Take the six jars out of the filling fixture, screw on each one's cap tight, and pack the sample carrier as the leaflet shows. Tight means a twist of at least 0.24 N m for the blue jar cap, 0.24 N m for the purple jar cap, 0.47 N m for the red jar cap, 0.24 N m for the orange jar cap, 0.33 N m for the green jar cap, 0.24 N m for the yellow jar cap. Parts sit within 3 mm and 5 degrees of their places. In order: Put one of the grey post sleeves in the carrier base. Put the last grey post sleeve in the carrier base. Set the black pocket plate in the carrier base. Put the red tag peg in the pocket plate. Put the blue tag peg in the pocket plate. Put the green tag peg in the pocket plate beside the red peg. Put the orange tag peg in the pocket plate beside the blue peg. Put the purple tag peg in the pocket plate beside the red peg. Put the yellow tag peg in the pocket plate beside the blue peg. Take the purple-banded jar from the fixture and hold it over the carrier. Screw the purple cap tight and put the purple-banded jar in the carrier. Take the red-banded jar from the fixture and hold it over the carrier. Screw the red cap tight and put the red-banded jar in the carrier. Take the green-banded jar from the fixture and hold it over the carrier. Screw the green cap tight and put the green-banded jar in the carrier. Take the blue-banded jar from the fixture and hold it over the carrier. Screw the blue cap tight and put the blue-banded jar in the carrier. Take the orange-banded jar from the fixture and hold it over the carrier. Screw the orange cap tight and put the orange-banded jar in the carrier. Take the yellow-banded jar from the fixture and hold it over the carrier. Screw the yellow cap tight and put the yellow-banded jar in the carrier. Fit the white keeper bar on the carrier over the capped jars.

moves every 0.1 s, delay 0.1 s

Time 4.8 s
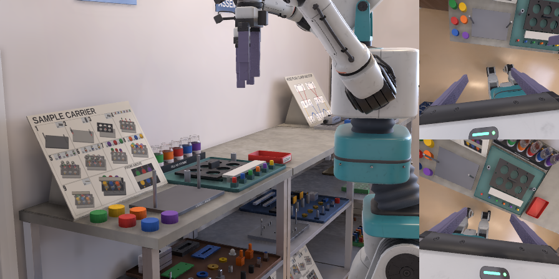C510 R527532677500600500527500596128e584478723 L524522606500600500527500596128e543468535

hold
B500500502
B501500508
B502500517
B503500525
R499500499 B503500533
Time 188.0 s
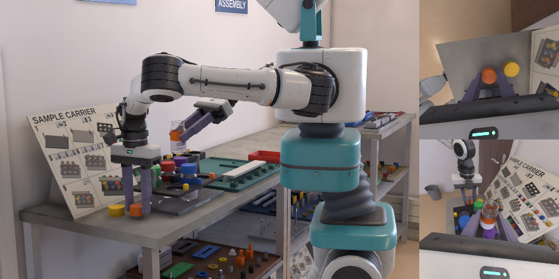C510 R473567645428550452445500583046e571518733 L450605595500600500414500550041e475515528

L504449507499494500500
L505448510499493500500
L507451516500492500500
L511456524500492500500
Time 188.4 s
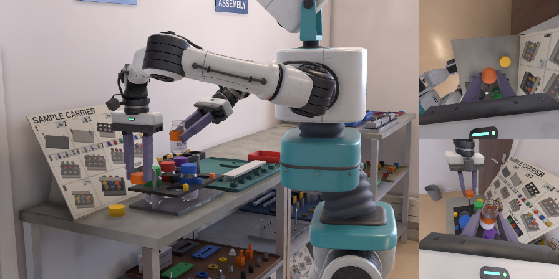C510 R473567645428550452445500583046e571518733 L452580599500600500409500542041e477502530

L515461531500493500500e505478527
L518466536500493500500e506479533
L519468538500493500500e507483535
L519469539500493500500e508485536
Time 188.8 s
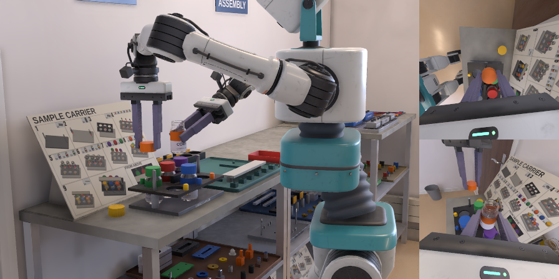C510 R473567645428550452445500583046e571518733 L458566611500600500405500533041e479495539

L519470539500493500500e511486537
L519472540500493500500e513487539
L520477542501493500500e514491541
L521484545501493500500e517494543
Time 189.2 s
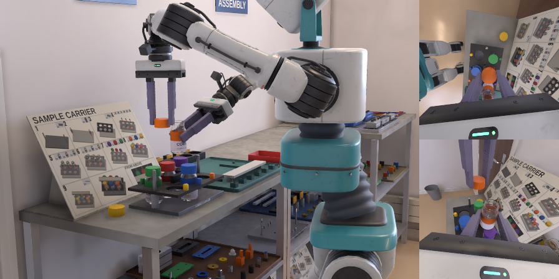C510 R473567645428550452445500583046e571518733 L467551631500600499402500521041e485488560

L519495540500494500500
L514505529500496500500
L508509517501498500500
L503507506
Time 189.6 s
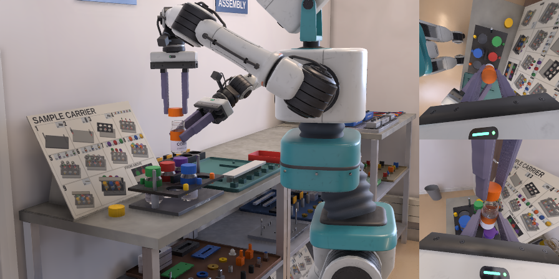C510 R474567645428550452445500583046e571518733 L474549645500600499401501514041e490489572

L500504501
hold
hold
hold
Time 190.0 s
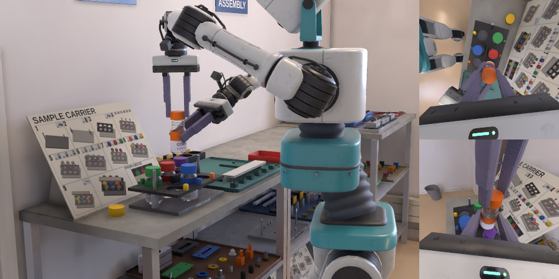C510 R473567645428550452445500583046e571518733 L475552646500600500401500513041e490490573

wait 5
L501500500
L501502500
L500504500
L500506500
L500506500
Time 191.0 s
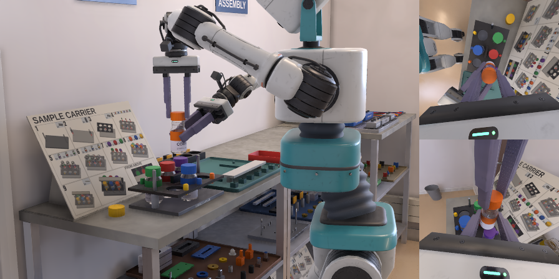C510 R473567645428550452445500583046e571518733 L475552646500600500401500513041e490490573

L500506500
L500506500
L500506500
L500506500
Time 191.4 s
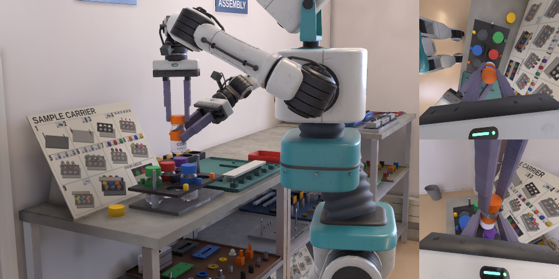C510 R473567645428550452445500583046e571518733 L475555646500600500401500513041e489491573

L500505500
R500499500500500501500
hold
hold
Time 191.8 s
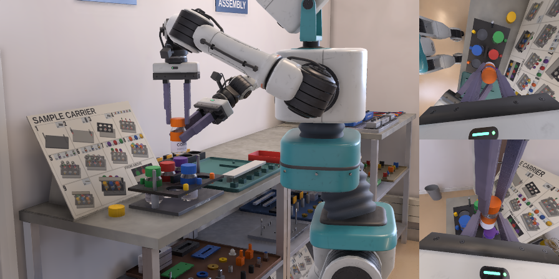C510 R474567645428550452445500583046e571518733 L475557646500600500401500513041e488492572

R500498499500498501500 L500501500500521500500
R500498499500496501500 L500502500500543500500e497505500
R500499499500495500500 L500502500500552500500
R500499499500495500500 L500502500500552500500
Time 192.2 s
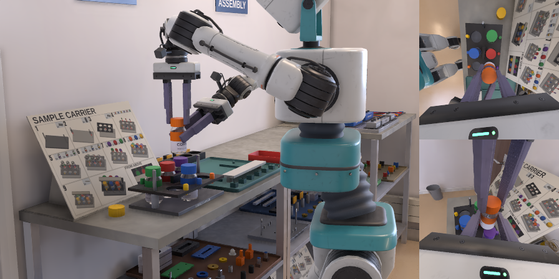C510 R473567645429550450443500582046e571518733 L475557646500600500409500542041e488493572

R501499499500496500500 L501502500500552500500
R501499500500496500500 L501501500500553500500e497507501
R500499500500495500500 L500501500500553500500
R500499500500495500500 L500501500499553500500e499505502
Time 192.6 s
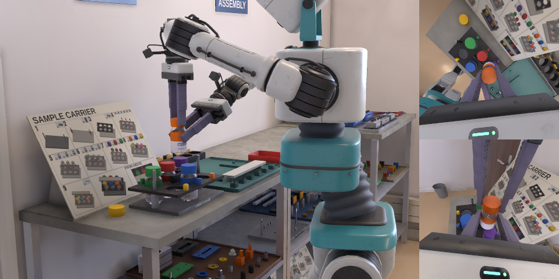C510 R474567645433550445436500577046e571513732 L475557646500600500475500597041e486497572

R500500499500496500500e499495499 L500502500499553500500
R500499500500496501500e499499499 L500501500500552500500
R500499500500496500500 L500501501500552499500
R500499500500495500500 L500501501500552499500
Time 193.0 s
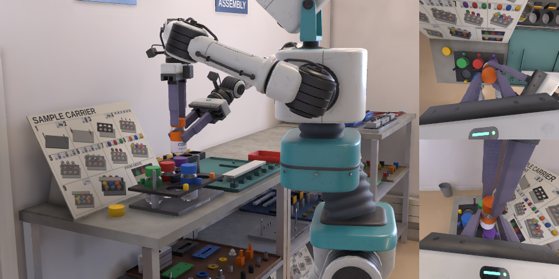C510 R474567645436550441432500573046e571512732 L475557646499600500542500591041e485499572

R500500500500495501500 L501501500500552500500
R500499500500495501500 L501501501500552500500e499504501
R501500500500496500500 L501501500499552499500
R500499500500496501500 L501501500500552500500
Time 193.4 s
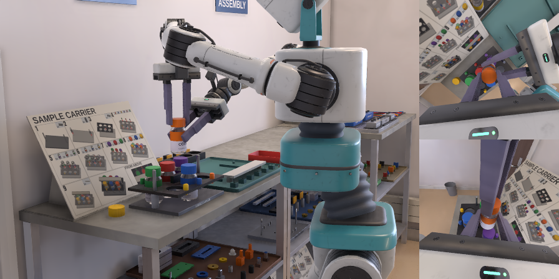C510 R474567645441550437427500568046e571514732 L475557646500600500594500535041e484501573

R500500500501495501500 L501501500500552500500e499504500
R500499500500495500500 L500501500500552499500
R500499500500496500500 L500500501499552499500
R500500500500496501500 L500501500499552500500e500503502
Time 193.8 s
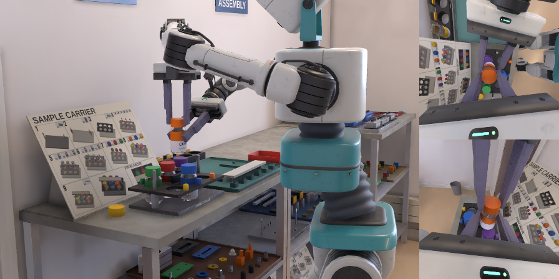C510 R474567645445550433422500563046e571518733 L475557646500600500591500459041e484503573

R500500499500495501500 L501501500500552500500
R500500499501495500500 L501500500500552499500
R500500500501496500500 L500500500500552499500
R500500500500496500500 L501501500500552500500e500501501
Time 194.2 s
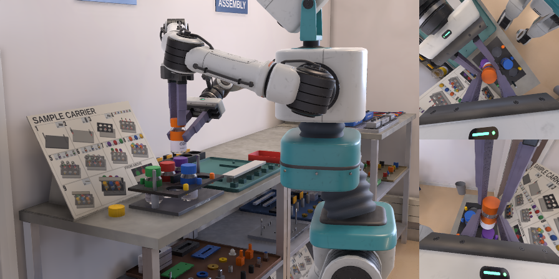C510 R474567645450550429418500558046e570520733 L475557646500600500536500407041e483505573

R500500499500495500500 L501500500500552500500
R500500500500496500500 L501500500499552500500
R500500500500496500500 L500500500500552499500
R500500500500496500500 L501500500500551499500e499503500
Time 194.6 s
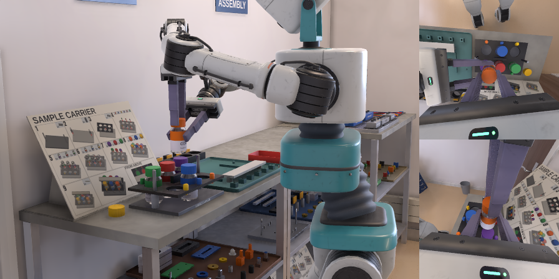C510 R474567645455550426414500551046e568522732 L475557646500600500451500413041e483507574

L500500500500545500500
L501500500500537500500
L501500500500529499500
R500500500500499500500 L501500500500522499500
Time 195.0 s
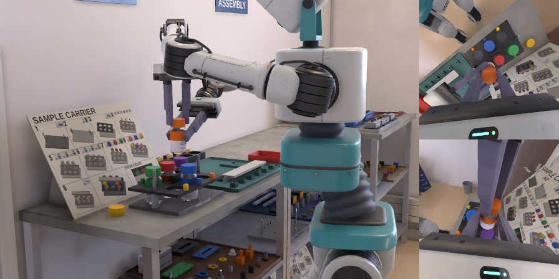C510 R474567645457550425413500550046e568522732 L475557646499600500410500457041e483508574

L501500500500513500500
hold
hold
R501500499500497500510
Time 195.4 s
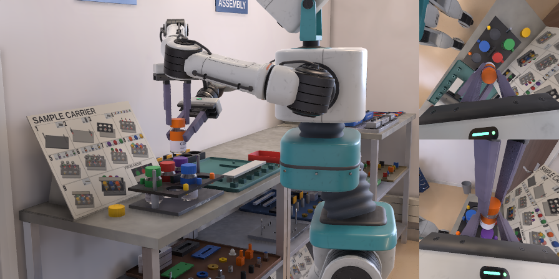C510 R474567645456550425414499551046e568522732 L475557646499600500405499469041e483508574

R501500499500497500505
hold
hold
hold
hold
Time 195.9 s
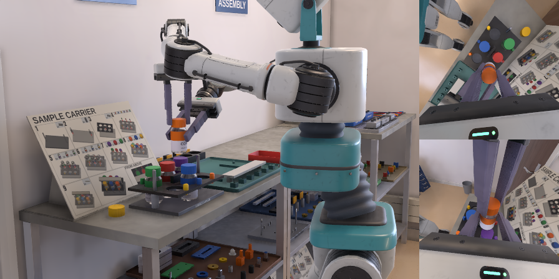C510 R474567645457550425413499549051e567522732 L475557646500600500404500472041e483508574

R501500501
R504496507
R507492514
R508490521500502500500
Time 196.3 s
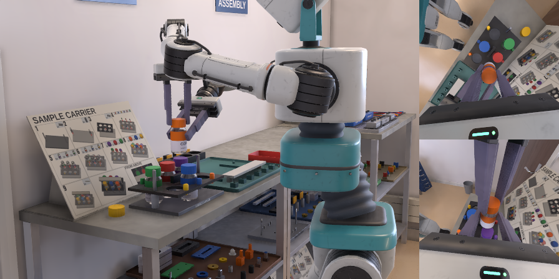C510 R475565648458550424413499549051e570522733 L475557646500600500404500472041e483508574

R507492527500505500500 L500500500500497500500
R500501531500511500500 L502500499500486500500e500496498
R491512533500518499500 L504499499500472500500
R486518533500521499500 L506499498500459500500
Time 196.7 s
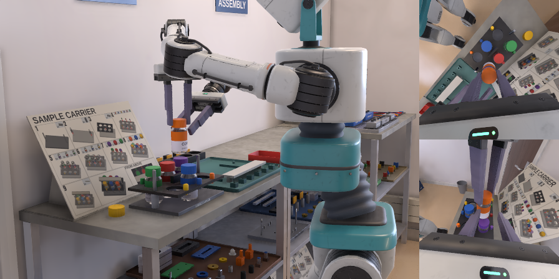C510 R476565659449550430419499559051e579523734 L476557646500600500409500458041e483508574

R485518533500521500500 L507500498500450500500e500495496
R486519534500521500500 L507500498500446500500
R487518534500521500500 L507499498500447500500
R488515530500519500500 L507500498500453500500
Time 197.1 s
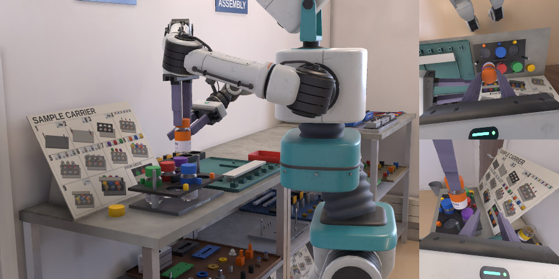C510 R469574675428550452445500584051e586524734 L479557645500600500471500404041e483506572

R490513525500516500500 L507500498500459500500
R491513524500515500500 L507500498500462500500e500495497
R491514526500515500500 L507500498500461500500e501492497
R491514527500516500500 L507500498500459499500
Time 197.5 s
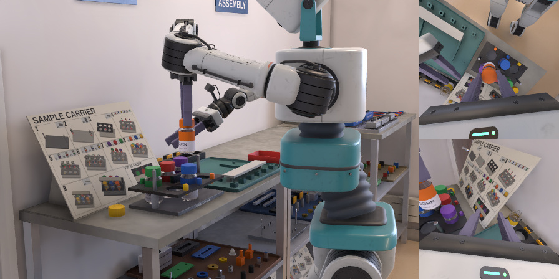C510 R465579684419550468463500593051e587525734 L482557645499600500524500403041e482505571

R490515530500518500500 L506501498500455499500
R488516532500520500500 L506501498500450500500
R485517531500519500500 L507503498500447500500e501493497
R482516525500516501500 L508506498500446500500e501493497
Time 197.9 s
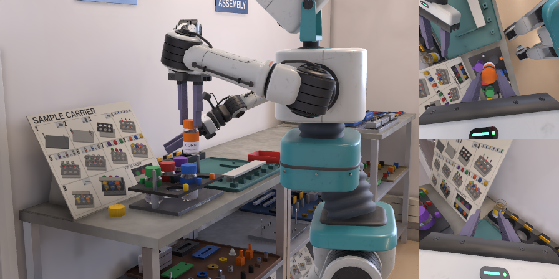C510 R461586697414550490489501599051e585529734 L485558644500600500581500441041e482504570

R482514516500510501500 L508508498500446500500e500495497
R484512507 L506507499500446500500e500497497
R488508503 L504506499500446499500e501495498
L503506499500446499500e502494498
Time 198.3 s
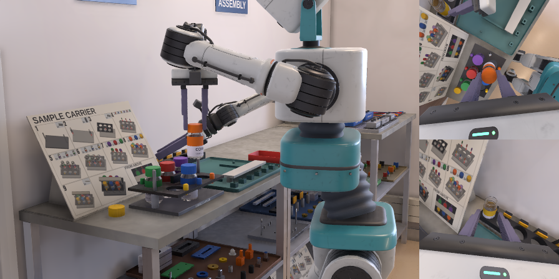C510 R453592703413549500501501600051e577533733 L488561643499600500598501519041e483501569

L503506499500446500500e502493498
L504506499500446500500e502493498
L505506499500445500500
L504507499500445500500
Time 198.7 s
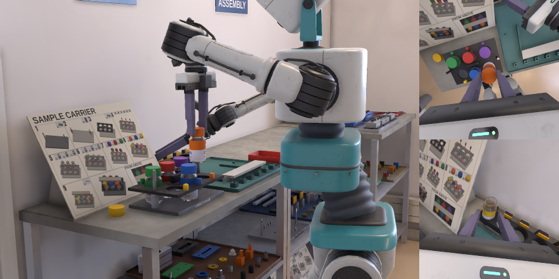C510 R453592703413549500501501600051e575534733 L489564643500600500554500584041e484498568

L504507499500446500500
L503507499500448500500e503492499
L503511499500459500500e503493499
L503517500501478500500
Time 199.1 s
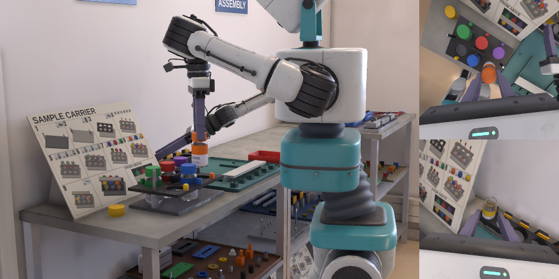C510 R453592703413549500501501600051e575534733 L491568642500600499473501596041e485495568

L502517500501492500500
L500511500
L499504500500499500500
R500500500500501500500 L500501500
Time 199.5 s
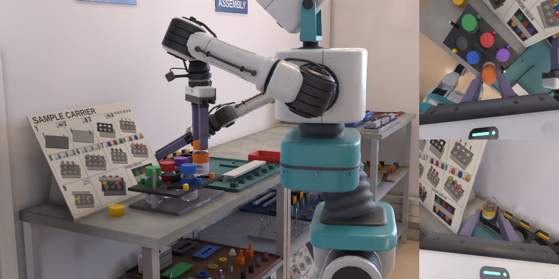C510 R453592703413549500501501600051e575534733 L491573642500600500466500594041e484497568

hold
R500500499
hold
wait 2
L501500499
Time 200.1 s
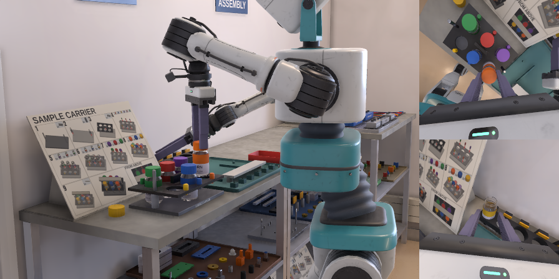C510 R453592703413549501502501600051e575534733 L491573642500600500466500594041e484497568

L502501499
L501503499
L500505500
L500505500
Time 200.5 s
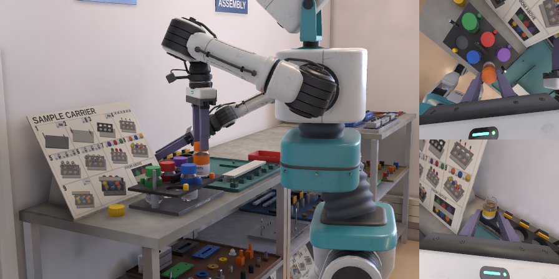C510 R453592703413549501502501600051e575534733 L492575642500600500466500594041e484497568

L500505500
L500506500
L500504500
hold
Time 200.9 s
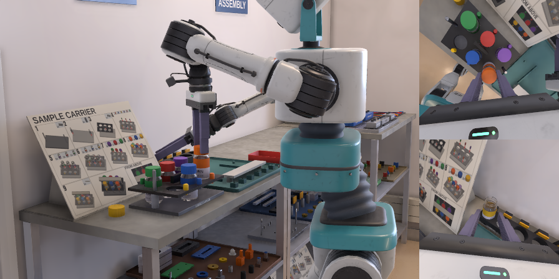C510 R453592703413549501502501600051e575534733 L492577642500600500466500594041e484498568

L500500500
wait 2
R492504500 L500510500
R484508501 L500519500
R482510500 L500519500
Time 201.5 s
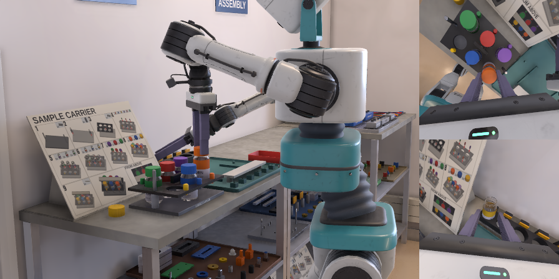C510 R450593703413549501502501600051e572535733 L492580642500600500466500594041e483501569

R484510500 L500513500
R485509500 L501510500
R486508501 L501509500
R492505500 L500506500
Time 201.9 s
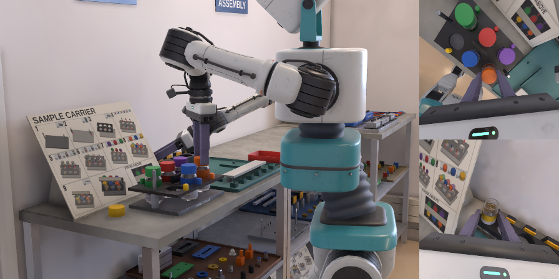C510 R444597703413549501501501600051e567537731 L492585642500600500465500594041e482503569

R498502500
hold
hold
R500500500500500500460 L500500500500500500511
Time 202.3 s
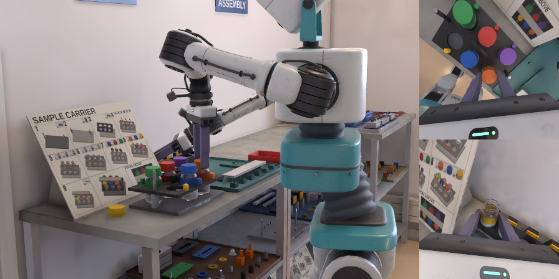C510 R442599703413549501502501600051e565538731 L492587642500600500466500594041e482504569

R500500500500500500460
R500500500500500500460
hold
R500500500500500500460
R500500500500500500490
R500498500500500500490 L499497499
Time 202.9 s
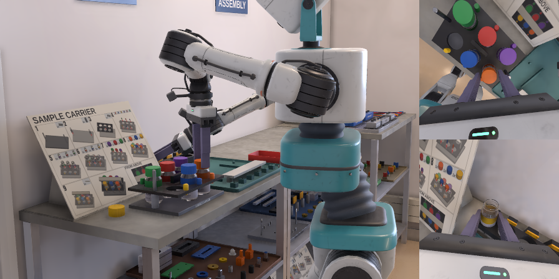C510 R442599703413549501502501600046e565538731 L492587642500600500466500594052e482504569

R500487500500500500490 L498485499e503489498
R501475500 L495474497500499500500
R510470500 L482477487500495500500
R520472499 L467486476500490500500
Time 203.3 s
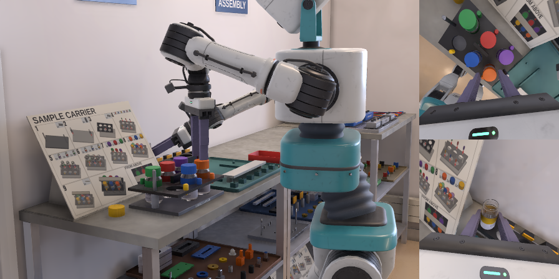C510 R444590704413550501502500600046e568534732 L488579640500600500463500593052e482499566

R530476494500498500500 L459494470500488500500
R535480487500496500500 L457497470500488500500
R529480474500492500500 L457499470499489500500e494501474
R519479462500489500500 L457499469499489500500e496500476
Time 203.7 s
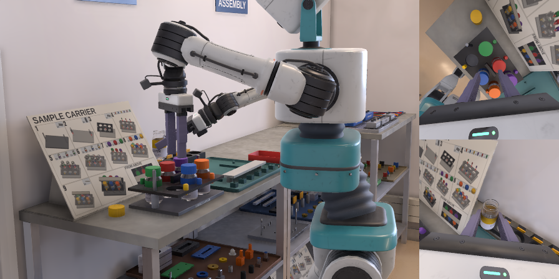C510 R457580697413550496495500600046e580529734 L470577627500600500447500585052e479499553

R514478457500487500500 L457499469500488500500
R513479456500486500500 L457500470500488501500
R513480455500486500500 L458501471500488501500
R514482454500487500500 L459506471499489500500
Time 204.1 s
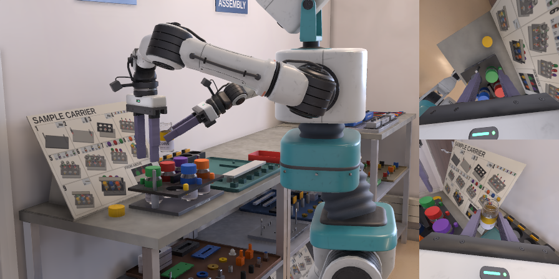C510 R463571678416550479476500597046e581527734 L451577613500600500433500574052e477501543

R514487452500486500500e491493500 L465521475499489500500
R514492452500485500500e489493499 L472535480500488501500e497508497
R515496452500485500500e486495499 L477540485500489501500e496519496
R515498454500486500500 L481538488500490501500e495525497
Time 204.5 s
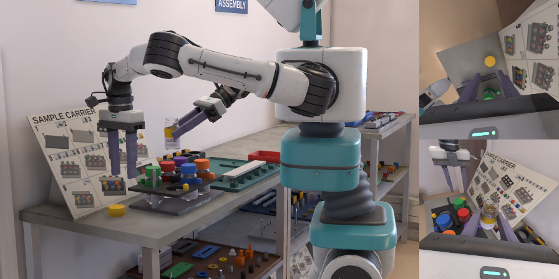C510 R469567660421550464459500591046e578525734 L439587605500600500422500563052e476505541

R512499462500488500500 L489533492
R509500472499491500500 L495526497
R506500485 L499514499
L500505500
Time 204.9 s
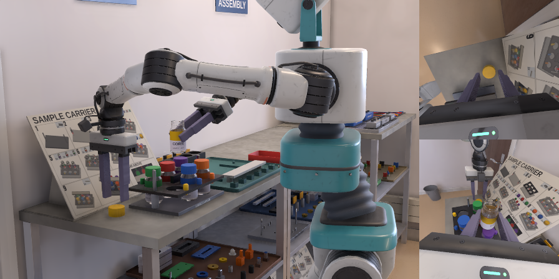C510 R474567645428550452445500583046e572524733 L435601602500600500418500557052e474515541

hold
hold
hold
L501508500
L501516500500499500500
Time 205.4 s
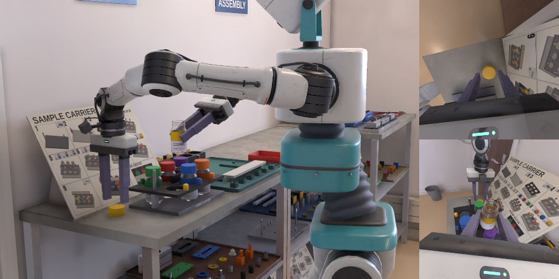C510 R474567645428550452445500583046e572524733 L435601602500600500418500558052e474515540

L500519500
L499517501
L500510500
L500503500
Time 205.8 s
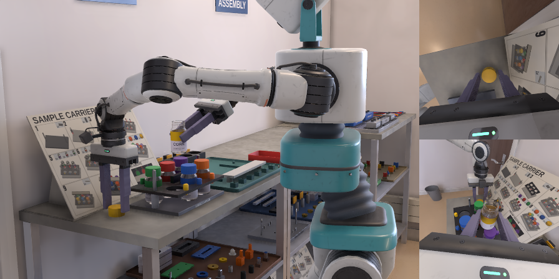C510 R474567645428550452445500583046e572524733 L435608602500600500418500557052e473519541

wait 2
L500500500500500500460
L500500500500500500460
L500500500500500500460
hold
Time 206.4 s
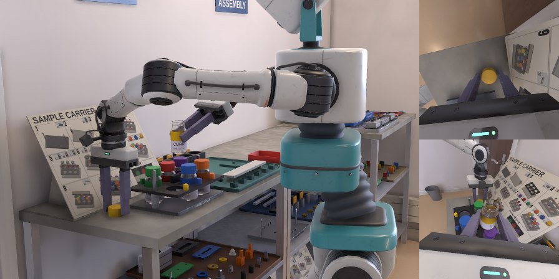C510 R474567645428550452445500583046e572524733 L435609602500600500418500557052e473519541

L501500500500500500460
L501500500500500500490
L500492500500500500490
L500478501500500500490e501486500
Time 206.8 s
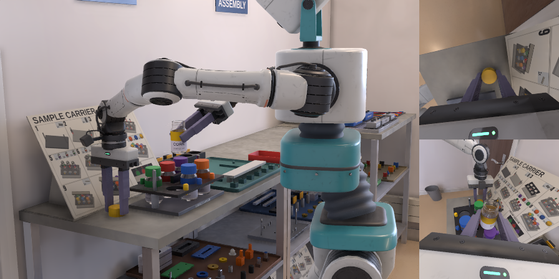C510 R474567645428550452445500583046e572524733 L435609602500600500418500557042e474519541

L503464504500498500500e503477499
L508456508500495500500
L513453514500493499500
L516453518500492499500
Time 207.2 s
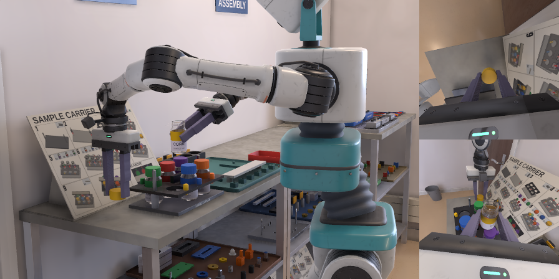C510 R474567645428550452445500583046e572524733 L437593605499600500415499553042e475509541

L519456521500491500500
L522459523500491500500e508476515
L524461526500491500500e509476519
L525463528500491499500e510479521
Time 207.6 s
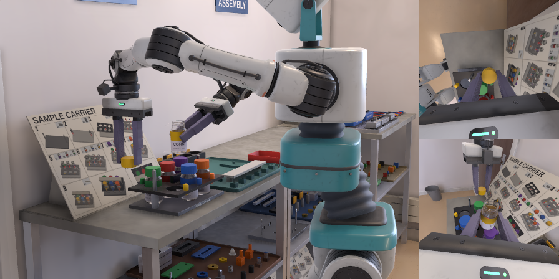C510 R474567645428550452445500583046e572524733 L445576613499600500409499542042e477501545

L526465529500491499500
L526465529500491500500
L527466530500491500500
L528468531500491500500
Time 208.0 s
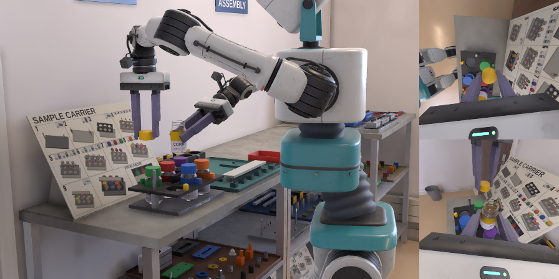C510 R474567645428550452445500583046e572524733 L457558627500600500404500528042e484491557

L529475533500491500500
L532483535500491500500e518490531
L529494532500492500500e516494528
L521505524500495500500
